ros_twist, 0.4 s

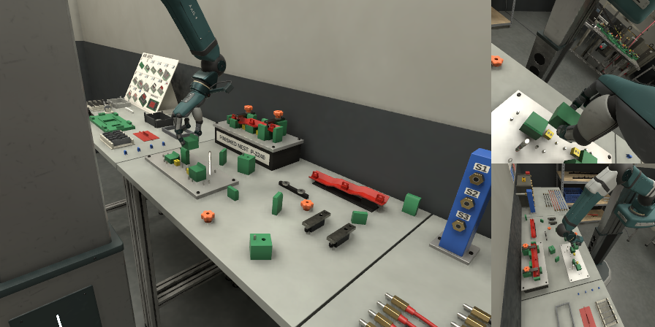R 106 -428 117, -11 0 -99, -1 100 0, 17, tips 16 25 124, 16 69 125, 7 45 62. Base. Camera -683 -9 445, 71 -57 -42, -62 -79 3

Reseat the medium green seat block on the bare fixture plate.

twist: {linear: {x: 0.000, y: 0.000, z: 0.000}, angular: {x: 0.00, y: 0.00, z: 0.00}}
gripper: {position: 0.002}
thumb: {thumb_x: 0.000, thumb_y: 0.000, thumb_z: 0.000}
index: {index_x: 0.000, index_y: 0.000, index_z: 0.000}
middle: {middle_x: 0.000, middle_y: 0.000, middle_z: 0.000}
cmd_vel: {linear: {x: 0.037, y: 0.000}, angular: {z: 0.002}}
